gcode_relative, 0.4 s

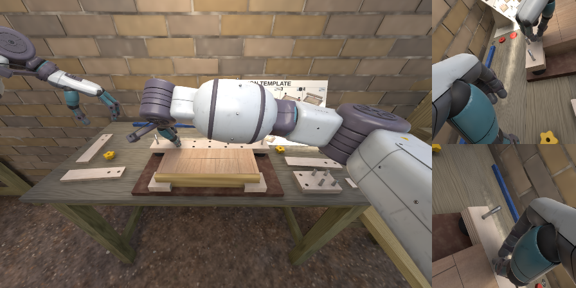R 694 239 96, 29 -19 -94, 73 68 8, 0, tips 21 45 152, 25 69 155, 9 56 79. L 690 529 175, 1 0 -100, -57 82 0, 68, tips 21 -14 153, 29 -102 155, 6 -102 155. Camera 263 13 427, 79 12 -60, 15 -99 0

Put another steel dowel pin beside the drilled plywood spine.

T1 G91 G1 X-1.5 Y-0.1 Z-1.1
T2 G91 G1 X0.1 Y-0.1 Z0.0 A0.0 B0.0 C0.0 S67.9
